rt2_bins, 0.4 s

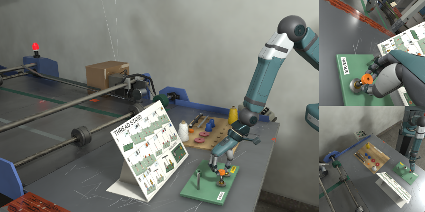R 569 49 85, 0 0 -100, 100 7 0, 19, tips 14 28 124, 24 63 125, 6 61 125. Base. Camera 1010 1162 757, -17 -93 -32, -98 18 -2

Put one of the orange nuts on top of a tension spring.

0 128 128 118 128 128 128 246 128 128 128 128 128 128 128 128 128 128 128 128
